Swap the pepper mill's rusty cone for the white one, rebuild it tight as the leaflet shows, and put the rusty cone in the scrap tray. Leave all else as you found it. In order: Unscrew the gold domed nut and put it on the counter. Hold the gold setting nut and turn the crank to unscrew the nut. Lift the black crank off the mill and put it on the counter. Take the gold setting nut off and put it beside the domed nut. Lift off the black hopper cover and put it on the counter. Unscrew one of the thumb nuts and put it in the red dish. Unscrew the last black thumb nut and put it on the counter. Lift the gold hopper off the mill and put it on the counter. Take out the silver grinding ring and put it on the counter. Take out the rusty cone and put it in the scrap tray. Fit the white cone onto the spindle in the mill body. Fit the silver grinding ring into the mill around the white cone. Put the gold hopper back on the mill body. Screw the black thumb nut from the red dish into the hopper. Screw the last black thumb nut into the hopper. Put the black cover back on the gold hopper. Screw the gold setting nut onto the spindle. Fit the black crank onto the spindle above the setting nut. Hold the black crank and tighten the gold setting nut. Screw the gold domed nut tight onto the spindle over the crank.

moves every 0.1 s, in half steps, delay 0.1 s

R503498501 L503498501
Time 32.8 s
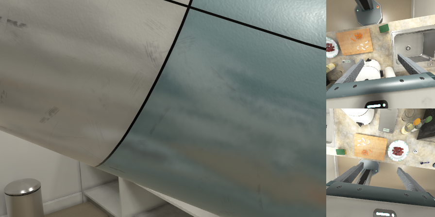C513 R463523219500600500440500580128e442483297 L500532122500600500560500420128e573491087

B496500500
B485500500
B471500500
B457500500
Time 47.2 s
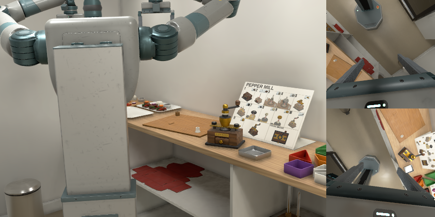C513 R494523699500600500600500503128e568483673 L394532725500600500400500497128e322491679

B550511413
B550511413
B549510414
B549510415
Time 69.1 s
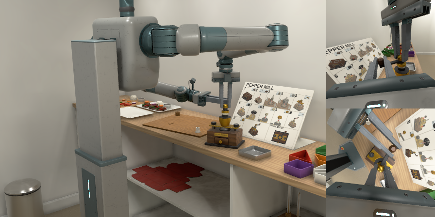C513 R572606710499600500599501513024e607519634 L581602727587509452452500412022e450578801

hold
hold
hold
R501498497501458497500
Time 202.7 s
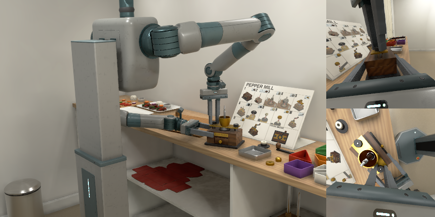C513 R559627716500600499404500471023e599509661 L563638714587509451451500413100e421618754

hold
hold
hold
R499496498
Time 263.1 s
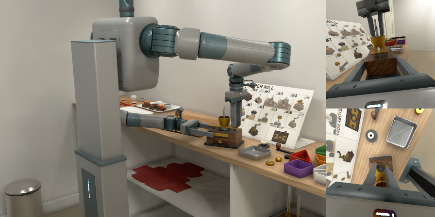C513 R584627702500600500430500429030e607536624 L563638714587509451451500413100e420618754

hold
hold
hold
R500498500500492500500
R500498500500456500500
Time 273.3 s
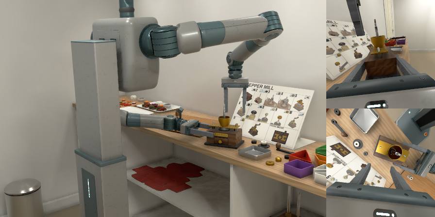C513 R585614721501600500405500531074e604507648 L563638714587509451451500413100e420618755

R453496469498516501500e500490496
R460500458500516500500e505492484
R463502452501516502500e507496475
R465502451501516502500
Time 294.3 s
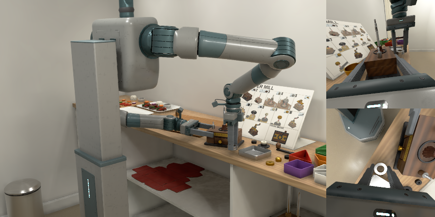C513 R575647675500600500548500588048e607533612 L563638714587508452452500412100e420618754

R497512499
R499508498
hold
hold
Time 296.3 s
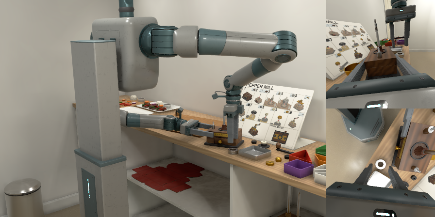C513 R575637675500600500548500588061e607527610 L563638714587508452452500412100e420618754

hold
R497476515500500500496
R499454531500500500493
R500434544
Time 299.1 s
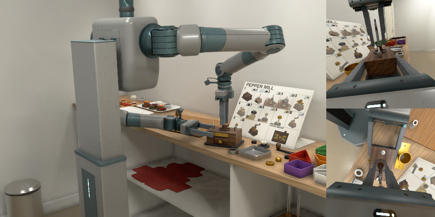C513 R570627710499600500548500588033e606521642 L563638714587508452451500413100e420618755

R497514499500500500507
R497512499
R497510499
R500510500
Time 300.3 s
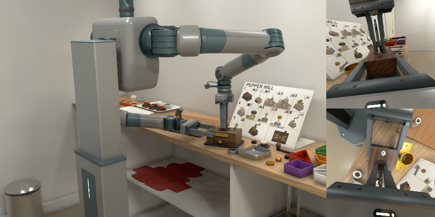C513 R570631710499600500548500588020e605524643 L563638714587508452451500413100e420618755

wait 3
R499496498
R499494498
R499492498
R499490498
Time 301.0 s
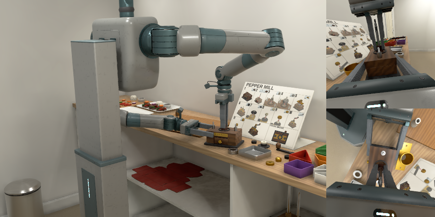C513 R570630710499600500548500588020e606524643 L563638714587508452451500413100e420618755

R497490499
R497488499
R497488499
R499486498
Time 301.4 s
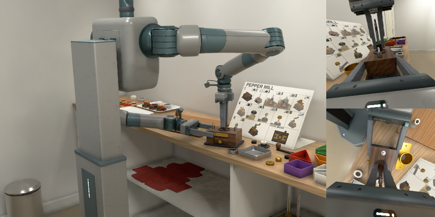C513 R570629710499600500548500588020e606524643 L563638714587509452451500413100e420618755

R499486498
R498486497
R499486498
R499486498
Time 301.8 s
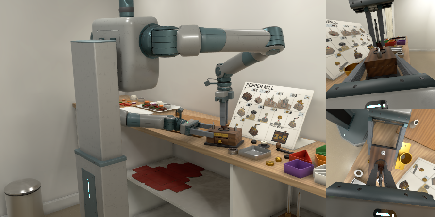C513 R570627710499600500548500588020e606522642 L563638714587508452451500413100e420618755

hold
R497492499
R497496499
hold
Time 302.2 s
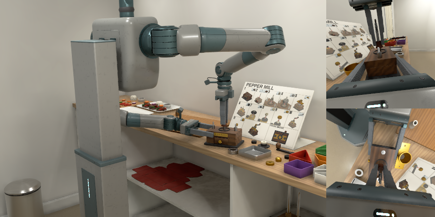C513 R570626710499600500548500588020e606521642 L563638714587508452451500413100e420618755

hold
R499490498
R499480498
R499470498
R499468498e500474500
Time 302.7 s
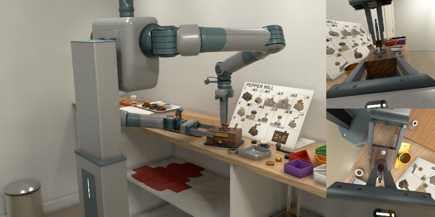C513 R570625710499600500548500588020e606521642 L563638714587508452451500413100e420618754

R500466500
R500466500
R497466499
R497466499
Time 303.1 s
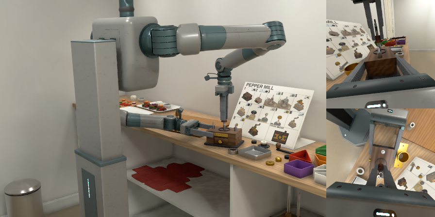C513 R570620710499600500548500588020e606517641 L563638714587508452451500413100e420618754

R499466498
R499466498
R499464498
R497460499
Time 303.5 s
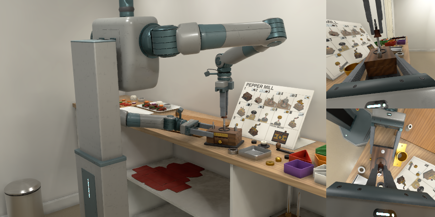C513 R570615710499600500548500588020e606514640 L563638714587509452451500413100e420618754

R499456498
R499454498
R499454498
R497454499
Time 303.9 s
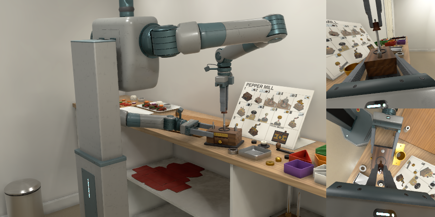C513 R570608709499600500548500588020e606510639 L563638714587508452451500413100e420618754

R497456499
R498454501
R498454501e496468498
R497456499
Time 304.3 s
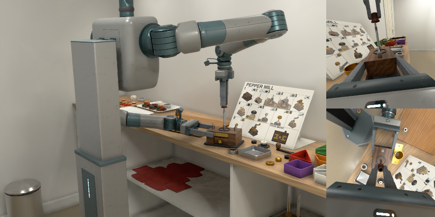C513 R570602709500600500548500588020e606506638 L563638714587508451451500413100e420618754

R497468499
R499480498
hold
R499496498
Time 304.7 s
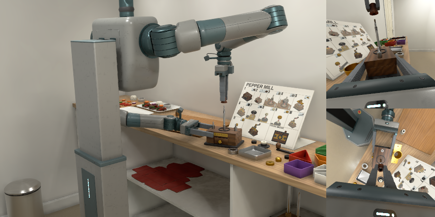C513 R570596710499600500548500588020e605502637 L563638714587508451451500413100e420618754

hold
hold
hold
R513502479500498500500
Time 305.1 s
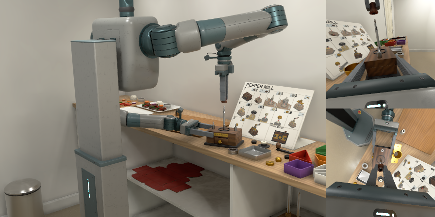C513 R570596710499600500548500588020e605502637 L563638714587508452451500413100e420618754

R531506457500494500500
R545508438500492500500
R549510429500490500500
R550510426499490498500
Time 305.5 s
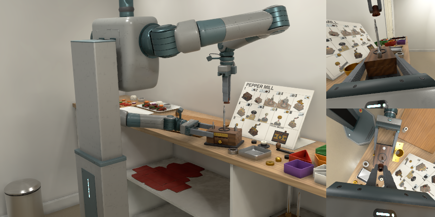C513 R574597705499600500546500589020e606502631 L563638714587508452451500413100e420618754

R548512427499490498500e505506415
R545512426499492498500e501506417
R545516426500492500500e498508416
R548534422500492500500
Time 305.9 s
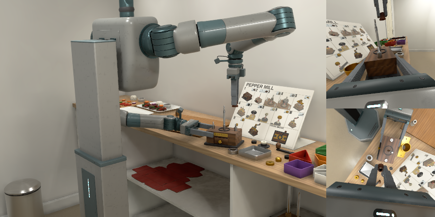C513 R581599693500600500541500591020e607504617 L563638714587508451451500413100e420618754

R551558416500490500500
R552576413499490498500
R551584411499490498500
R549586412499490498500
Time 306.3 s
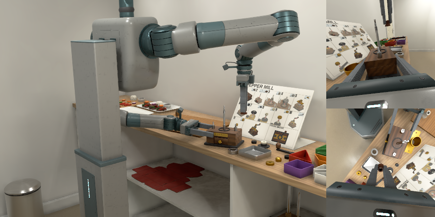C513 R589606681499600500536500593020e607509603 L563638714587508451451500413100e420618755

R547586416500490500500e487542429
R534584435502492499500e490538453
R524582457502492499500
R514580476501492497500
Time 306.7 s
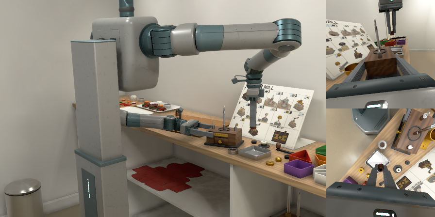C513 R596618669499600500532500595020e605516592 L563638714587508452451500413100e420618754

R510576485499490498500
R508576486499490498500
R507574487500490500500
R504566491
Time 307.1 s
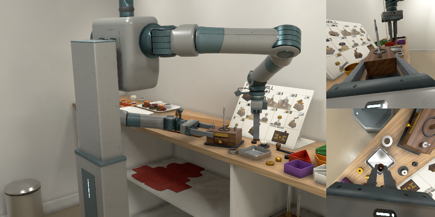C513 R599633664500600500527500596020e605522592 L563638714587508452451500413100e420618754

R502556495
R499548498
R497542499
R497532499e498530504
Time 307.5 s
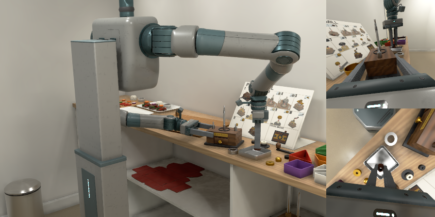C513 R600643663500600500524500597020e605527593 L563638714587508452451500413100e420618754

R497522499e496528498
R497512499e497522495
R497508499
hold
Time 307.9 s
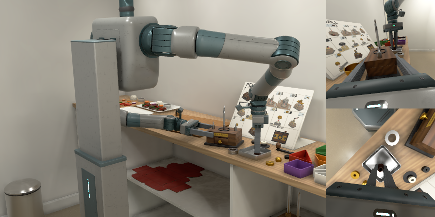C513 R600648663500600500524500597020e604531594 L563638714587508452451500413100e420618754

hold
hold
hold
hold
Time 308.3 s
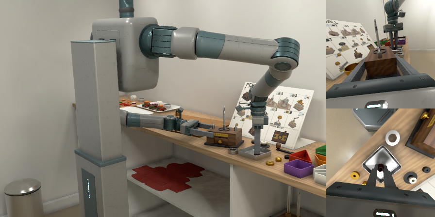C513 R600648663500600500524500597020e604532593 L563638714587509452452500413100e420618755

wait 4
R498498501500500500518
hold
hold
hold
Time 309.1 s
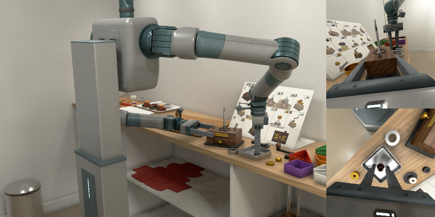C513 R600648663500600500524500597038e604532594 L563638714587509452451500413100e420618755

R497484499
R497458499
R498434501
R498420501
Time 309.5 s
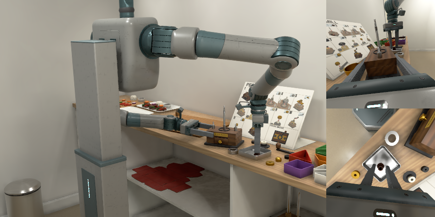C513 R600646663500600500524500597038e604531593 L563638714587509451451500413100e420618755

R498428501
hold
hold
hold
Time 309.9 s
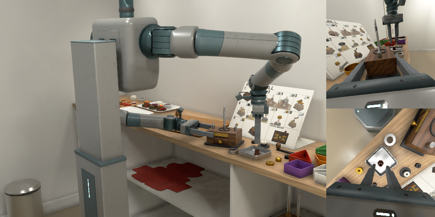C513 R600635663500600500524500597038e604526589 L563638714587509452451500413100e421618755

R498496501
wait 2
R498478529500488500500
R498458557500478500500
R498444582500468500500e518468573
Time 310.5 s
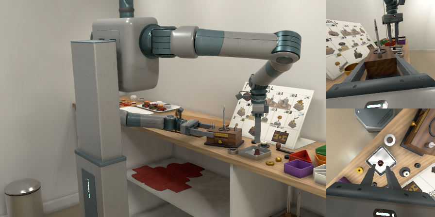C513 R600634663499600500523500597038e604525590 L563638714587509451451500413100e421618755

R497440589499464498500
R499440592499462498500
R498440591500462500500
R499440592500464500500
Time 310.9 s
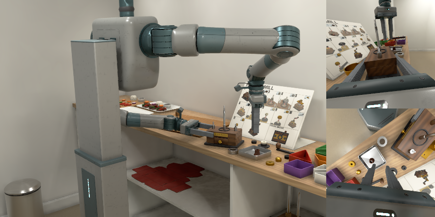C513 R600626677500600500505500600038e607521601 L563638714587509452451500413100e420617754

R498442593502464499500
R485456596502464499500
R473470598502462499500e501486596
R462484600500462500500e498492607
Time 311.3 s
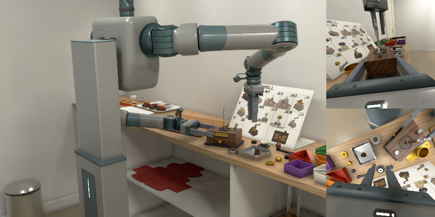C513 R600617691500600500485500599038e608517613 L563638714587509452451500413100e420617754

R456490601500462500500e495498609
R453492604500464500500e490502609 Le502502499
R452494603500464500500e486504609
R453494604500464500500e481506609
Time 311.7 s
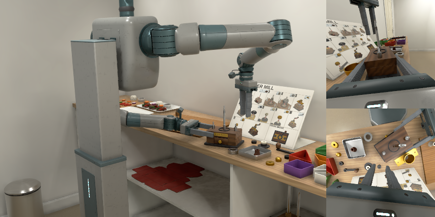C513 R596615705500600500467500595038e608515630 L563638714587509452451500413100e420617754

R452494605502462499500e477506610
R438502602502462499500e473512607
R422510597502462499500e468516606
R409516591502464499500e463520606
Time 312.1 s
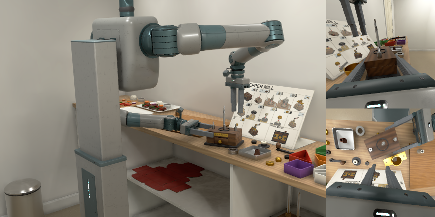C513 R587615723500600499447500585038e605516647 L563638714587509452451500413100e420617754

R405516588500464500500e459522606
R404518586501464502500e453522604
R404518586501462502500
R401518586503462501500
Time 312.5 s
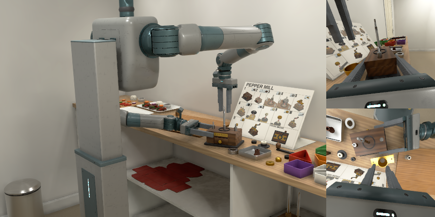C513 R574618738500600499431501573038e599519663 L563638714587509452451500413100e421618755

R402518583502462499500
R408522566502464499500
R418528546502464499500
R426536528502464499500
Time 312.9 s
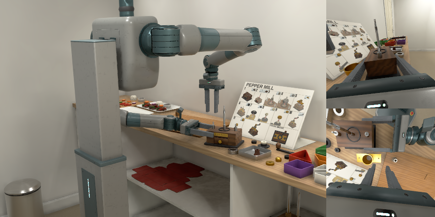C513 R559621751500600500418500557038e590523679 L563638714587509452451500413100e421617754

R429542522500462500500e460528548
R431542521500462500500
R436540520501464502500
R451542514501474502500
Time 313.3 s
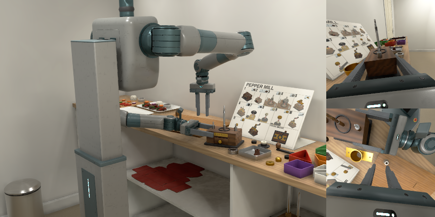C513 R549626755500600499409500542038e584527687 L563638714587508452451500413100e420618754

R472542507
R489544501
R497540499502498499500
R499530498
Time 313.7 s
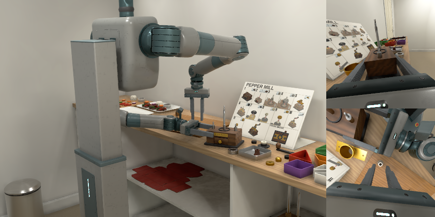C513 R542634758500600499404500529038e580532691 L563638714587508452452500413100e420618754

hold
hold
hold
hold
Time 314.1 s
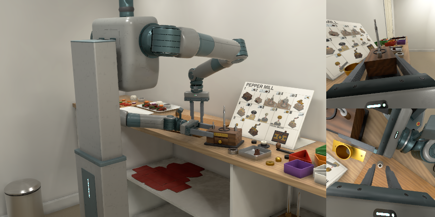C513 R541638758500600500404500528038e579535691 L563638714587508452451500413100e420618754

hold
hold
R502498496
hold
R502498496
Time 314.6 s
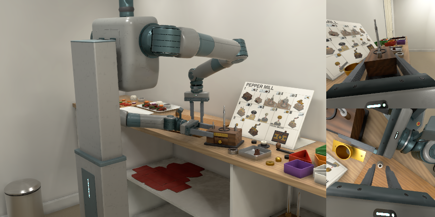C513 R542638758500600500404500528038e579535691 L563638714587508451451500413100e421618754

hold
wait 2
R501508497500500500497
R500518496500500500494
R500528496
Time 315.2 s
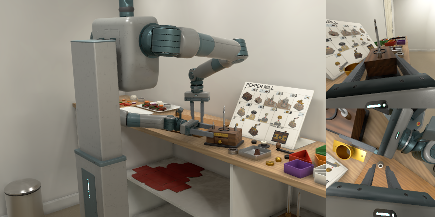C513 R542638758500600500404500528037e580535690 L563638714587508451451500413100e420618754

R501530497
R501528497
R501522497500500500496
R501518497
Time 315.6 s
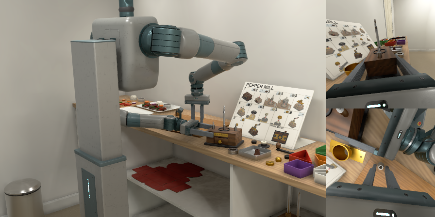C513 R542642758500600500404500528032e579539690 L563638714587508451451500413100e421618754

R501514497
R499512498e495506503
R499512498e496504505
hold
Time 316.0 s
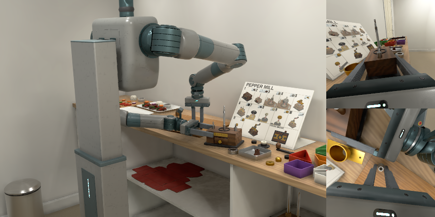C513 R542645758500600500404500528028e578541691 L563638714587508451451500413100e421618754

R499504498500500500503
hold
R499498498500500500476
hold
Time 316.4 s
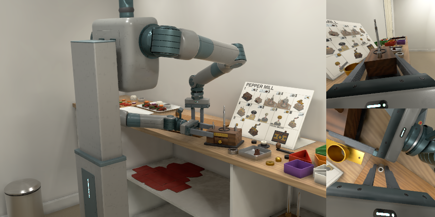C513 R542647758500600500404500528031e578541691 L563638714587508451451500413100e420618755

hold
hold
hold
hold
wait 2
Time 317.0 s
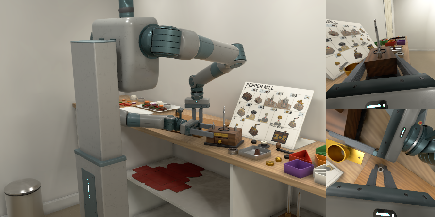C513 R542647758500600500404500528020e578541691 L563638714587509451451500413100e421618755

R501490497
R501480497
R501472497
R498468497
R498466497
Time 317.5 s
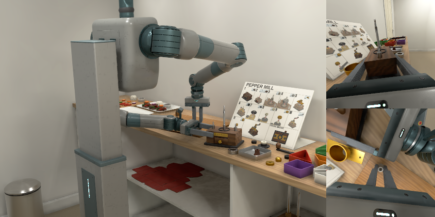C513 R542645758500600500404500528020e578539691 L563638714587509451451500413100e420618755

R498464497500502500500
R505456497500514500500
R510446497500526500500
R515438494500536500500
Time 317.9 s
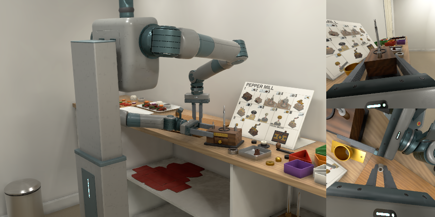C513 R542639758500600500405500530020e580536690 L563638714587509451451500413100e421618755

R517436493500542500500
R516436496500542500500e515458489
R516436496500544500500
R516436496500544500500
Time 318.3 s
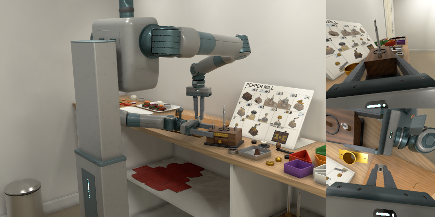C513 R544631757500600500411500546020e583530688 L563638714587508451451500413100e420618755

R517436493500544500500
R521438481500542500500
R525438467500542500500
R525440456500542500500
